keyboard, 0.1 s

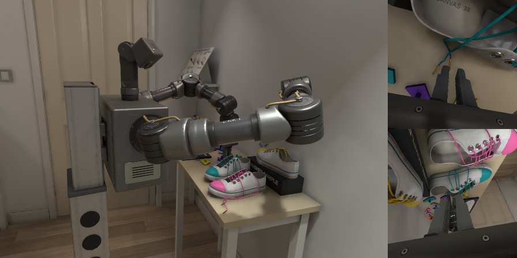R 295 292 947, -31 81 50, -85 0 -52, 12. L 186 456 1191, 0 100 0, -79 0 -61, 12. Base. Camera 507, 1 25 97, 100 -4 0

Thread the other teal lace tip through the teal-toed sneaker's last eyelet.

L> a5 f12 w7 q4
